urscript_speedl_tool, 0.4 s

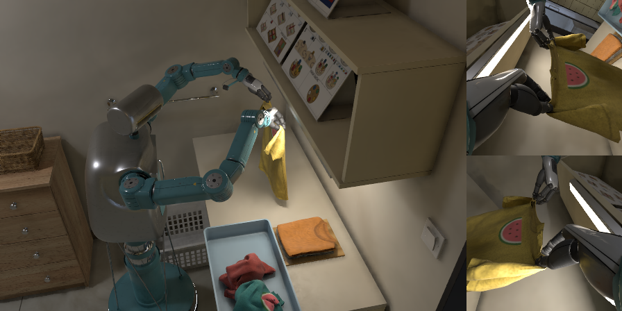R 163 945 1446, 56 81 18, 20 -34 92, 0, tips 15 39 126, 18 53 126, 4 48 126. L 119 947 1677, 59 81 3, -51 34 79, 0, tips 14 -38 125, 19 -51 126, 4 -50 125. Base. Camera 1378, -2 60 80, 100 3 0

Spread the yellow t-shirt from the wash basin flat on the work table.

speedl(in_tool([-0.075, 0.031, 0.086, -0.28, -0.26, 0.48]), a=5) # right
rq_move(255) # right
set_thumb([0.000, 0.000, 0.000]) # right
set_index([0.000, 0.000, 0.000]) # right
set_middle([0.000, 0.000, 0.000]) # right
speedl(in_tool([-0.069, -0.034, 0.087, 0.25, -0.25, -0.47]), a=5) # left
rq_move(255) # left
set_thumb([0.000, 0.000, 0.000]) # left
set_index([0.000, 0.000, 0.000]) # left
set_middle([0.000, 0.000, 0.000]) # left
set_base([0.000, 0.000, 0.000])
